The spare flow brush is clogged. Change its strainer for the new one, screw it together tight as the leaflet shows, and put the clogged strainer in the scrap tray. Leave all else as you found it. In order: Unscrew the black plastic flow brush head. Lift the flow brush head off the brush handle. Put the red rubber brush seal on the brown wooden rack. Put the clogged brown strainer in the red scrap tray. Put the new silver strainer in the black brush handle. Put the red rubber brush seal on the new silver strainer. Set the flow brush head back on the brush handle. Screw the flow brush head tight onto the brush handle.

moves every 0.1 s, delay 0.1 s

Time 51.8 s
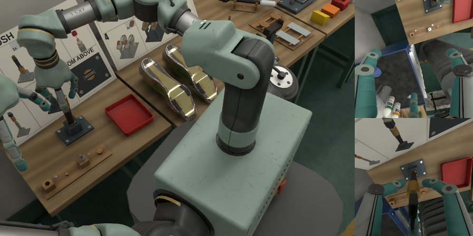C552 R416692412499600500598501480042t500471647i525514647m475514647e482626437 L416644350500600501557499582142t500582647i571459647m429459647e409606283

R502499500499563500500
R502499500500563500500
R501499500500562500500
R501499500500562500500
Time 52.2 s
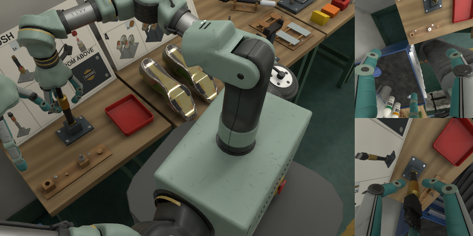C552 R416692413500600500562500421042t500471647i525514647m475514647e482628438 L416644350500600501557499582142t500582647i571459647m429459647e409606283

R501499500500562500500
R502499501500563500500
R502499500500563500500
R502498500500563500500e498512501
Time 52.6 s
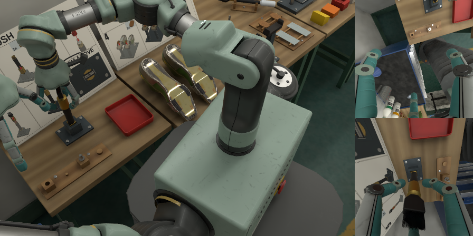C552 R415693413500600500496500400042t500471647i525514647m475514647e482629438 L416644350500600501557499582142t500582647i571459647m429459647e409606283

R502498500499562500500
R502499500499561500500
R502499500500559500500
R502499500500554500500
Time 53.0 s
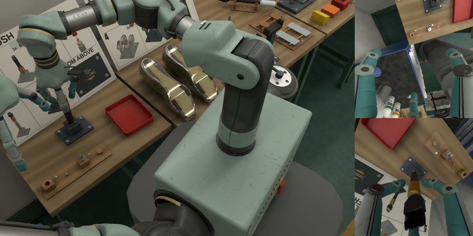C552 R416692413500600499433500426042t500471647i525514647m475514647e482632439 L416644350500600501557499582142t500582647i571459647m429459647e409606283

R501499500500547500500
R501499500500539500500
R501499500500531500500
R502499500500522500500
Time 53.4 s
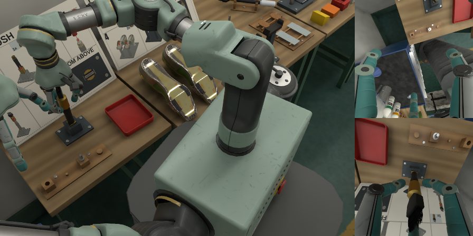C552 R416693413500600500405500469042t500471647i525514647m475514647e482634439 L416644350500600501557499582142t500582647i571459647m429459647e409606283

hold
hold
R502498500500502500500
hold
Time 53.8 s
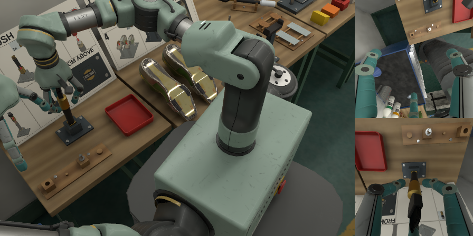C552 R416693413500600500401500483042t500471647i525514647m475514647e482635439 L416644350500600501557499582142t500582647i571459647m429459647e409606283

hold
R501499499t500503500i497498500m502499500
R500499499t500503499i496498499m503499499
Rt500506498i492495497m508496497
Rt500505500i495497500m504498500
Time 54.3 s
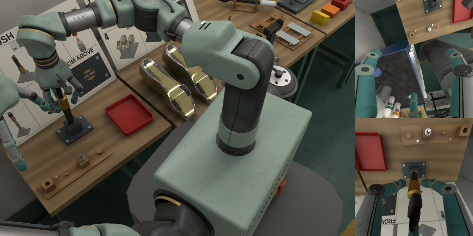C552 R416692413500600500401500484038t500473647i523513647m476514646e481635439 L416644350500600501557499582142t500582647i571459647m429459647e409606283

hold
Rt500502501i498499501m501499502
Rt500504501i496498501m503498501
Rt500505500i496498500m504498500
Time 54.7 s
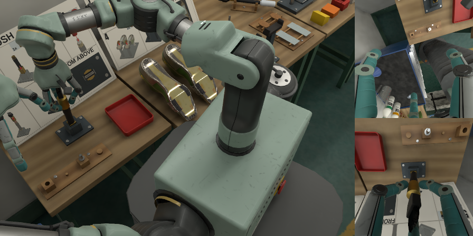C552 R416693413500600500401500484028t500478646i518510647m480512646e481635439 L416644350500600501557499582142t500582647i571459647m429459647e409606283

Rt500505500i495498500m505497500
Rt500500499i500500499m505497500
Rt500503499i496497498m503498499
Rt500507497i492495496m506496496
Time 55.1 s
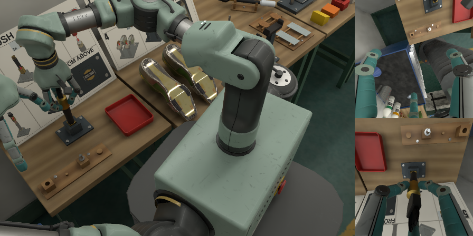C552 R416692413500600500401500484023t500480647i516510648m483510647e481635439 L416644350500600501557499582142t500582647i571459647m429459647e409606283

Rm505497497
Rt500506498m505497497
Ri493496497
hold
R502499500500497501500
R502499500500491501500
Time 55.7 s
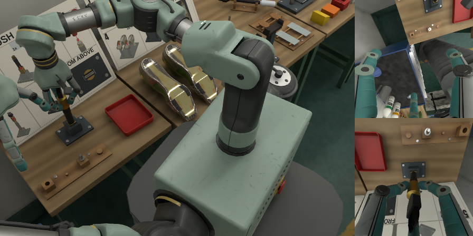C552 R416693413500600500401500484022t500481647i516509647m483510647e481635439 L416644350500600501557499582142t500582647i571459647m429459647e409606283

R502498500500483500500
R502498500500474500500
R501498500500464500500
R501498500500455501500
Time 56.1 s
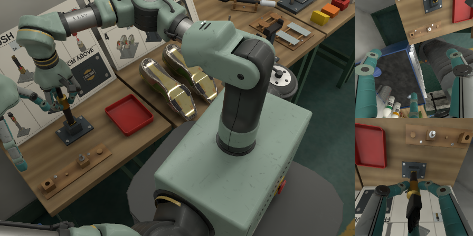C552 R416692413500600500405500469022t500481647i515510647m483509647e481634439 L416644350500600501557499582142t500582647i571459647m429459647e409606283

R501498501500447501500i495495497m507498497
R502498501500440500500
R501498500500436500500
R501498500501434500500
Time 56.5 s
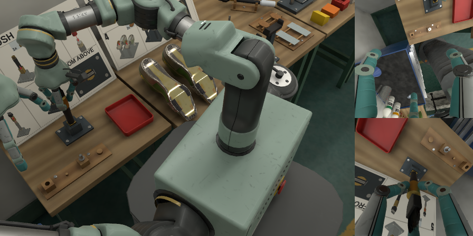C552 R415692413500600500436500424022t500481647i515510647m483510647e482632439 L416644350500600501557499582142t500582647i571459647m429459647e409606283

R501498500500434501500
R502498500500434501500
R502498500500434501500i493495497m508497497
R502498500500433500500t500506497i493494496m509496496
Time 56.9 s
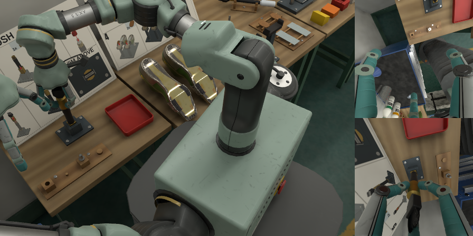C552 R415692413500600500504500400022t500481647i516509647m483510647e482630438 L416644350500600501557499582142t500582647i571459647m429459647e409606283

R502498500501433500500t500505498i494495498m507497497
R502498499501433500500
R502498499500433501500t500506498i493495497m508496497
R502498499500433501500t500507497i492494496m509496496
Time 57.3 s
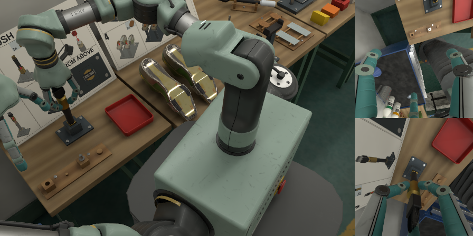C552 R415692413500600500571500429021t500481647i516509647m483510647e482627437 L416644350500600501557499582142t500582647i571459647m429459647e409606283

R501498500500434501500
R502498500500434500500
R502498500500434500500
R502498500500433500500t500505498i494496497m507497497
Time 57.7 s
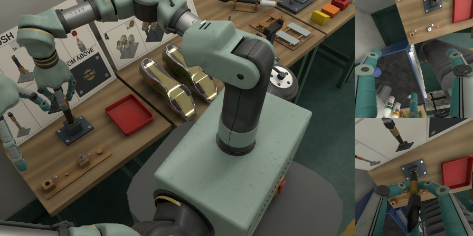C552 R415692412499600500600501496021t500482647i515509647m483510647e482626437 L416644350500600501557499582142t500582647i571459647m429459647e409606283

R501498499500433501500
R501498500500433501500
R502498500500433501500t500506498i493495497
R502498500500433501500t500505498i494495497
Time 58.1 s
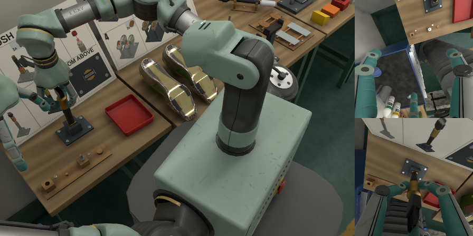C552 R416692412499600500576501565021t500482647i515509647m483510647e482624436 L416644350500600501557499582142t500582647i571459647m429459647e409606283

R502498500500434500500t500506497i493495496m508496496
R502498500501434500500t500507497i492494496m509496496
R502498500501434500500
R502498500500433501500m510496495
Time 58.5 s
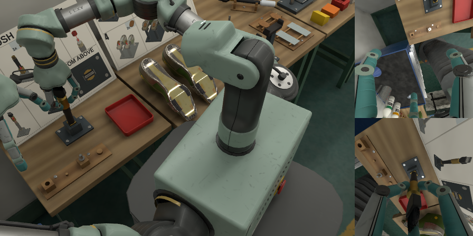C552 R416692412499600499512501599021t500482647i515509647m483510647e482623436 L416644350500600501557499582142t500582647i571459647m429459647e409606283

R502497500500435501500t500506497i493495496m508497496
R502497501500438500500t500505498i495496497m507497497
R502497501500444500500
R502498500500451500500
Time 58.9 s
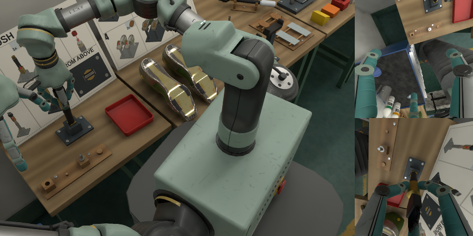C552 R416692413499600499442500582021t500481647i516509647m483510646e483622436 L416644350500600501557499582142t500582647i571459647m429459647e409606283

R502498500500460500500
R502498500500469500500t500506498i493495497m508497497
R501498500500479500500m509496496
R501498500500488501500t500507497i492494496
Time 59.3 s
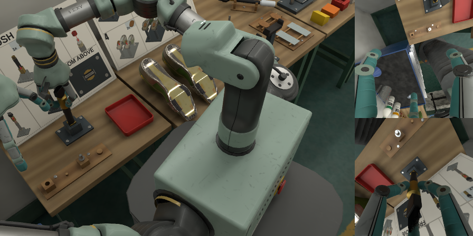C552 R416692413500600499409501542021t500481647i516509647m483510647e482622435 L416644350500600501557499582142t500582647i571459647m429459647e409606283

hold
Ri492495496
Rm510496495
hold
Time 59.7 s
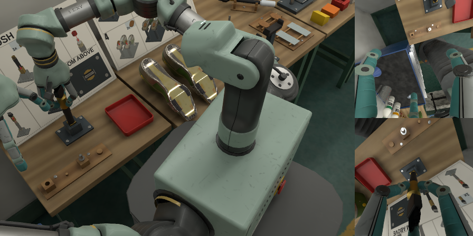C552 R416692413500600499406500535021t500482647i516509647m483510647e483622435 L416644350500600501557499582142t500582647i571459647m429459647e409606283

Rt500505498i494496497m507497497
Rt500502499i498499499m502499499
Rt500499500i501500500m499500500
Rt500498500i502501500m498501500
R502498501t500497500i503502500m497502500
Rt500496500i504502500m496502500
Rt500491500i508505500m493504500
R502499500t500493500m495503500
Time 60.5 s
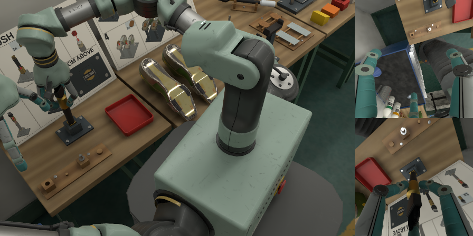C552 R416692413499600499406500535028t500478647i519511647m480512647e483622435 L416644350500600501557499582142t500582647i571459647m429459647e409606283

hold
hold
R502499500500501500500
R502499500500506500500
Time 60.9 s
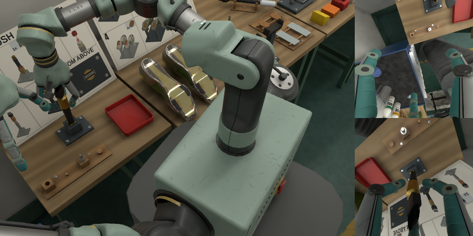C552 R416692413499600499406500535042t500471647i525515647m475514647e483622435 L416644350500600501557499582142t500582647i571459647m429459647e409606283

R502499500500513500500
R502499500500522500500
R502499500500530500500
R502499500500540500500
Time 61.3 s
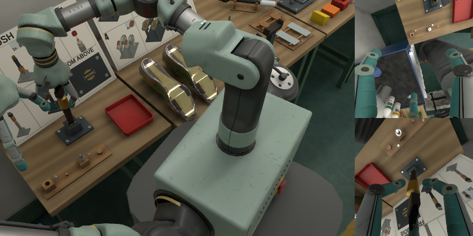C552 R416692413499600499413500550042t500471647i525515647m475514647e483622435 L416644350500600501557499582142t500582647i571459647m429459647e409606283

R502499500500549500500
R502498500500557500500
R502498500499562500500
R502498500499565500500
